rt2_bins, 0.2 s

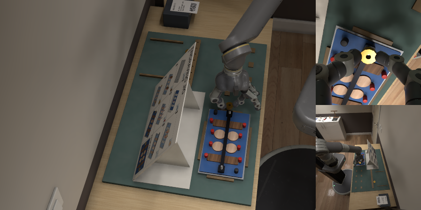R 381 151 87, -1 -1 -100, -81 -59 1, 21, tips 0 -23 176, 30 105 172, 0 21 178, -30 95 176. Base. Camera 36 1221 1487, 32 -53 -78, -88 -47 -4

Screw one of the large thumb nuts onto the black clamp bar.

0 124 132 127 129 127 133 245 128 128 128 128 128 128 128 128 128 128 128 128 128 128 128
